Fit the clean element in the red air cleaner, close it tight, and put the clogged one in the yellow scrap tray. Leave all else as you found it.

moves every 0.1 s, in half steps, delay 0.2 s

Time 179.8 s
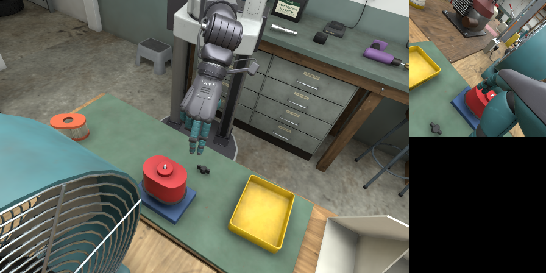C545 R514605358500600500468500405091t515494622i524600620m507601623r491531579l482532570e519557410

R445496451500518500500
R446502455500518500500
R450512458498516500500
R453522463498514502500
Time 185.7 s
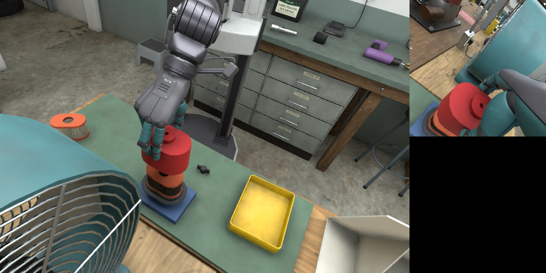C545 R496595341500600500450500413066t515506622i524587623m507587623r492528565l483531556e508548392

R462500535
R453500543
R448500547
R446500547
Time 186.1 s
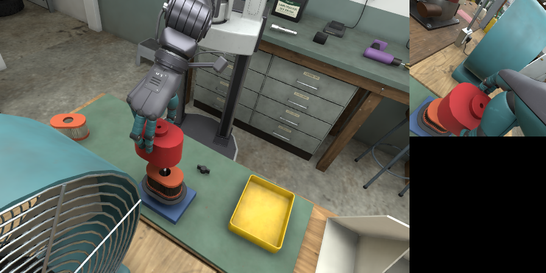C545 R490595347500600500450500413066t515506622i524587623m507587623r492528565l483531556e502548399

R446498547
R446498547
R446498547
R449500545t503528496i498485500r500501498
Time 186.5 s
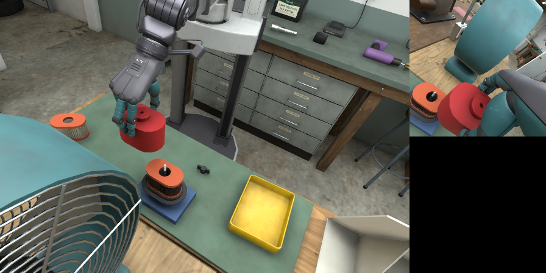C545 R479595358500600500450500413066t515506622i524587623m507587623r492528565l483531556e493549409

R449502545
R449512543
R451524541
R456538536
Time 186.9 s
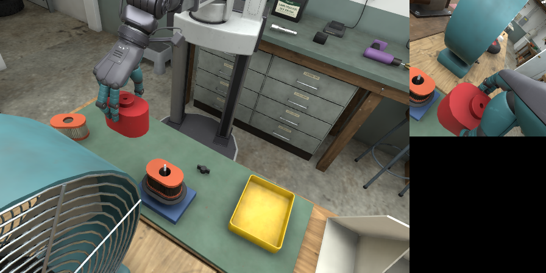C545 R469595366500600500450500413066t515506622i524587623m507586623r492529564l483531556e487549416

R463548529
R475558520
R484564514
R491568507
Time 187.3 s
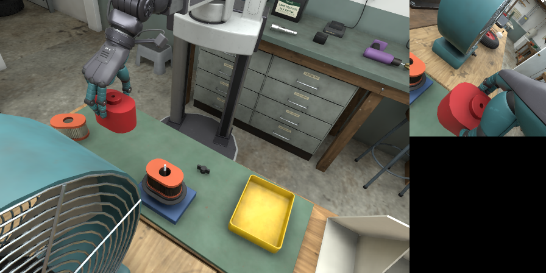C545 R461602374500600500450500413066t516506622i524587623m506586623r492529564l483531556e480555423

R495570503
R498570500
R498568500
R500564500
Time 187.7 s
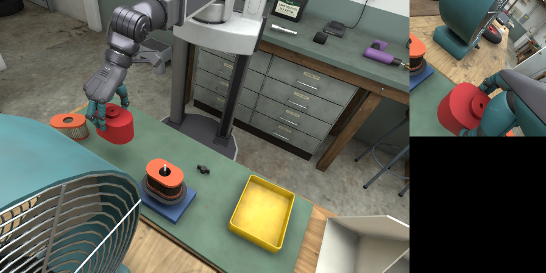C545 R458618376500600500450500413066t516506622i524587623m506586623r492529564l483531556e478569425

R500556500t501528496
R500544500
R500532500
R498520498
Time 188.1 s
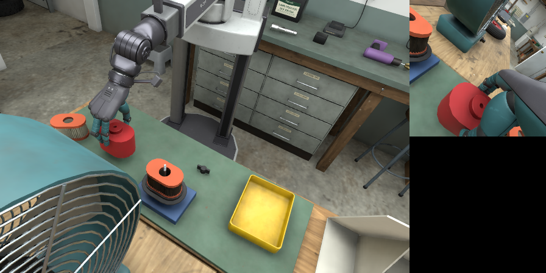C545 R459631376500600500450500413066t515506622i524587623m506586623r492529564l483531556e479579425

R498514498
R498508498
R498506500
hold
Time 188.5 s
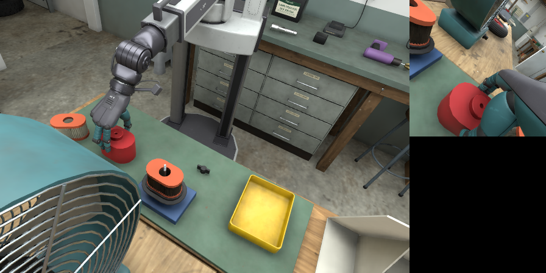C545 R459636376500600500450500414066t515506622i524587623m506586623r492529564l483531556e479582424

hold
Rt500521498i500489501m499491499
Rt500507500i500496500m500497500r500500499
Rt500499500i499500500m500501500r500500501l500500501
Ri499500500r499500500l499500500
Rt500499500m500501500r500500499l500500499
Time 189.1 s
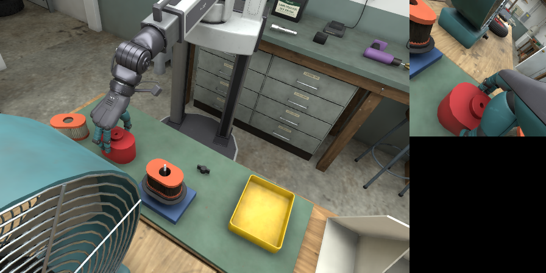C545 R459636376500600500450500414068t515505622i524588622m506587623r493529564l483531556e478582424

Rt500499500i501500500r500500499l501500500
Rt500497500i500502500m500503500l501500500
Rt500494500i500507499m500506500r500500503l500500502
Rt500492499i500510498m500509500l500500508
Rt500494499m500508500r499501509l500500507
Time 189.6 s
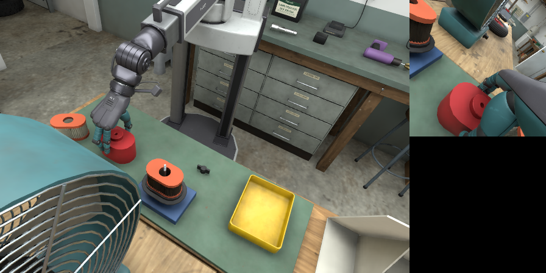C545 R458636376500600500450500414076t515501623i524592622m506591623r492529565l483531556e478582424

Rt500498500i500503499l499501510
Rl499501506
Rr500501503l500501504
Rr500501503l500501502
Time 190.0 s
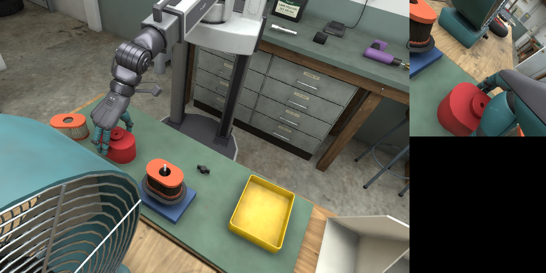C545 R458636376500600500450500414088t515495622i524599621m506598623r492530574l482531566e479582424

Rr500501503l500501502
Rl500501502
Rr500501502l500501503
R500498498
R498488498
R498476500
R498462500
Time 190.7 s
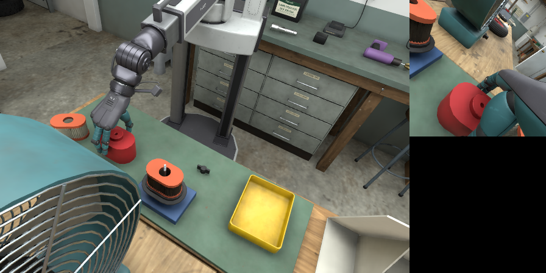C545 R459636376500600500450500414088t515496622i524599621m506599623r492532578l482533570e479582424

R498450502
R498438500
R500432498
R505430493
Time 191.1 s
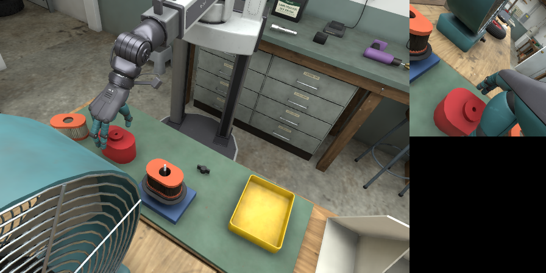C545 R458627376500600500450500414088t515496622i524599621m506599623r492532578l482533570e479573425

R510432487
R520438477
R529446468
R539462459
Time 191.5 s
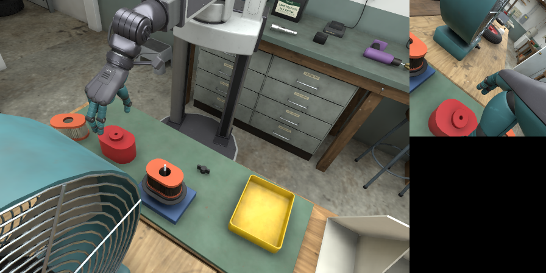C545 R460612374500600500450500414088t515496622i524599621m506599623r492532578l482533570e480562422

R545476456
R548488453
R550494451
R550498449
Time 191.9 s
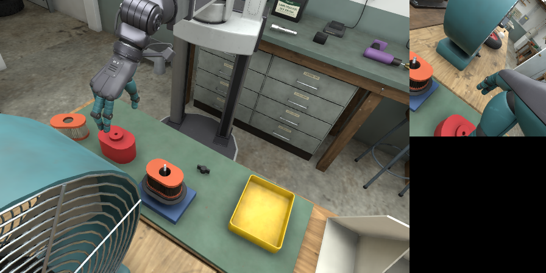C545 R469605366500600500450500414088t515496622i524599621m506599623r492532578l482533570e488556414

R550498449
R550500451
R550502451
R550502451
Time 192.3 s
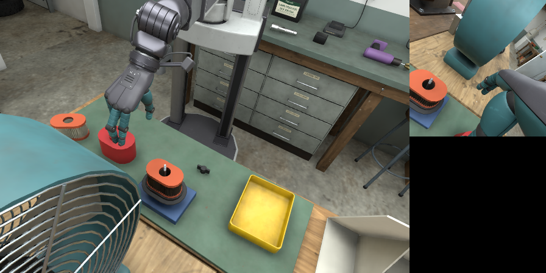C545 R480604356500600501450500414088t515496622i524599621m506599623r492532578l482533570e496556404

R550504453
R549514457
R542528462
R528548476
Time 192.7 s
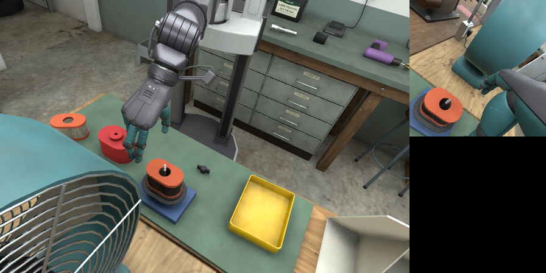C545 R490605346500600501450500414088t515496622i524599621m506599623r492532578l482533570e505557395

R512562490
R503562496
R498558500
R498546500
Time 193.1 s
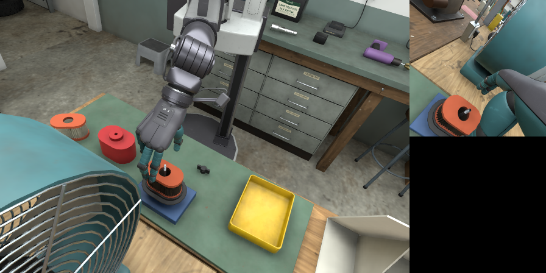C545 R496615341500600501450500414088t515496622i524599621m506599623r492532578l482533570e509567392

R498532500
R500516500
hold
hold
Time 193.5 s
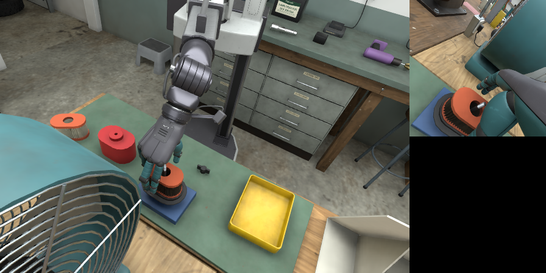C545 R496624341500600500450500414088t515496622i524599621m506599623r492532578l482533570e509573392

hold
Rt500502500i500502500m500497500
Rt500504500i500501500m500495500
Ri500499500
Rt500504500i500497501m500495500
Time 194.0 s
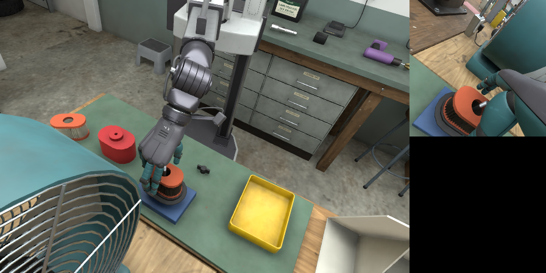C545 R496624341500600500450500414086t515498622i524600620m506596623r492532578l482533570e509573392

Rt500504500m500495500
Ri500499500m500495500
Rt500503500i500497501m500495500
Rt500503500i500496501m500495500
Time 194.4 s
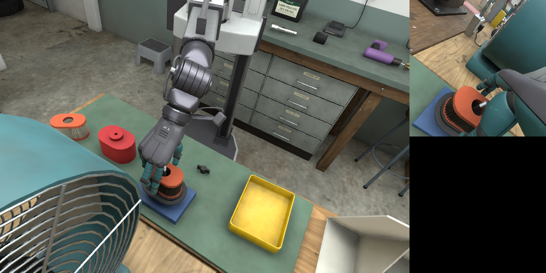C545 R496624341500600500450500414077t515502622i524597621m506590623r492532578l482533570e509573392

Rt500503500i500496501m500495500
Rt500503500i500495501m500495500
Rt500503500i500495501m500495500
Rt500503500i500495501m500495500
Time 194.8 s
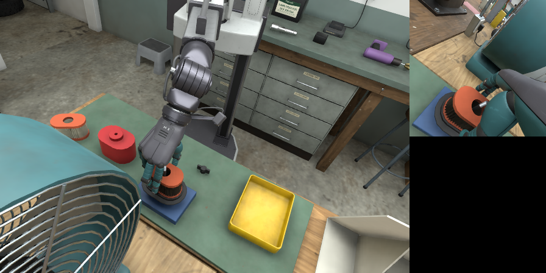C545 R496624341500600500450500414068t515505622i524593622m506584623r492532578l482533570e509573392

Rt500503500i500495501m500495500
Rt500503500i500496500m500495500
Rt500503500m500499500
Rt500504500i500498500m500501500
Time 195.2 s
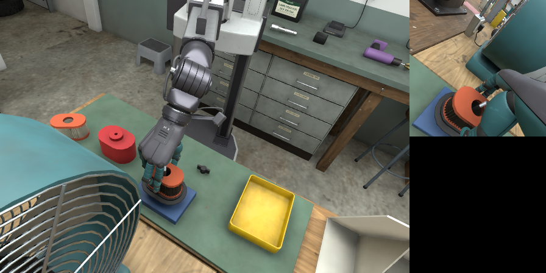C545 R496624341500600500450500414059t515509622i524586623m506580623r492532578l482533570e509573392

Rt500504500i500496500
Rt500503500i500495500
Rt500499500
Ri500496500
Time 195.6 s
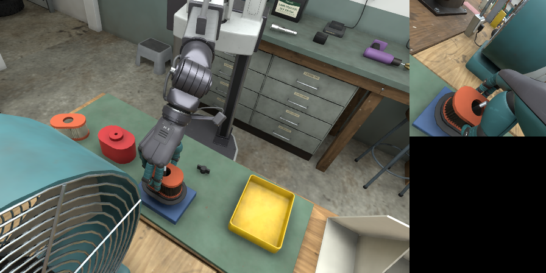C545 R496624341500600500450500413055t515512622i524583623m506581623r492532578l482533570e509573392

Rt500505499i500499500m500497499r500500499
Rt501515498i500495500m500492499r500499496l501499498
Rt501524495i499490499m500488497l501499496
Rt501525495i499488499m499487497r500499496l502499496
Rt501525495i499487499m499486497r500499496l502500496
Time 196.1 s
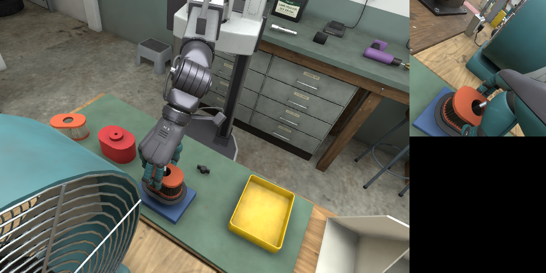C545 R496624341500600500450500414052t515513622i524580623m507580623r492531577l482532569e509573392

Rt502525494i499487499r500499496l502500496
Rr500499496l501499496
Rr500499496l501499496
Rr500499496l500499496
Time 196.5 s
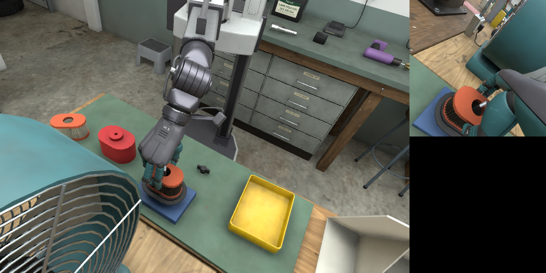C545 R496624341500600500450500414050t515514622i523579623m506579623r492530572l484531564e509573392

Rr500499496
R496496499r500499496l500500498
R496494499r500500496l500501498
R498490500
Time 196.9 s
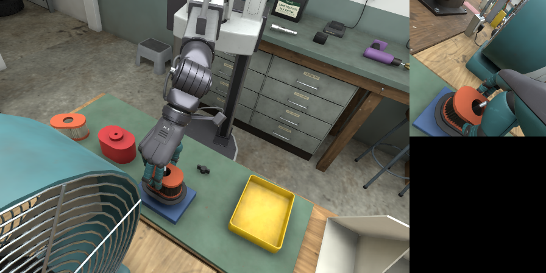C545 R496624341500600500450500414050t515514622i523580623m506579623r492529568l483530559e509573392

R500488500
R500488500r500500497
R498490500
R498490500
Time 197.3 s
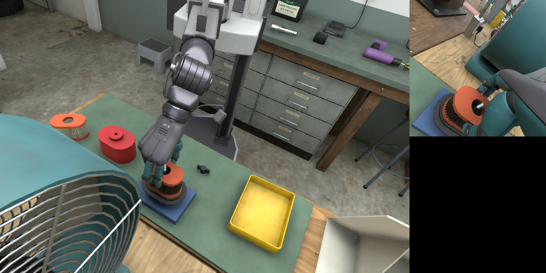C545 R496622341500600500450500414050t515514622i523580623m506579623r492529565l483531557e509571392

R498492500
hold
hold
hold
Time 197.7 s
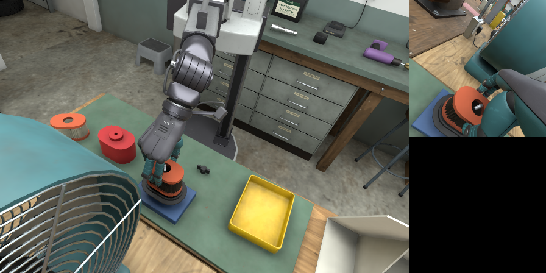C545 R496620341500600500450500414050t515514622i523580623m506579623r492529564l483531557e509570392

R498488500
R498476500
R498458498
R496444497
R496434499
